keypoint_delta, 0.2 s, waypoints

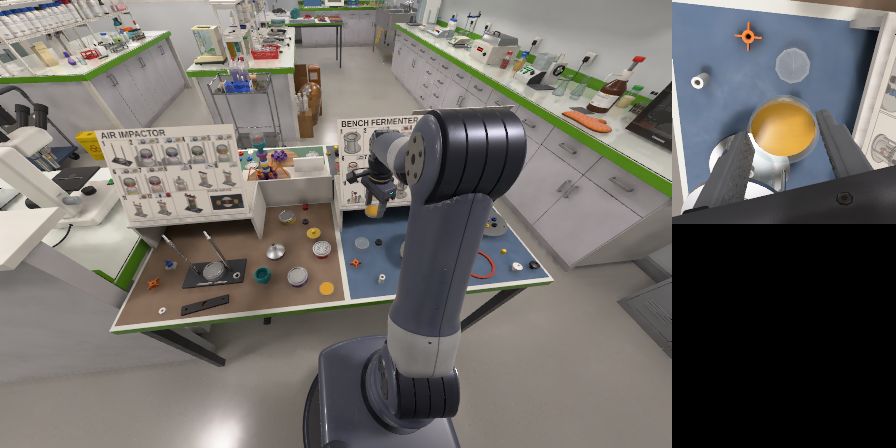R 124 517 518, 0 100 0, -48 0 87, 53. Base. Head -6 49. Camera 751, 0 75 66, 100 0 0

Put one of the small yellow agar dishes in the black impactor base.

R499500500498500504502500496 B502562497
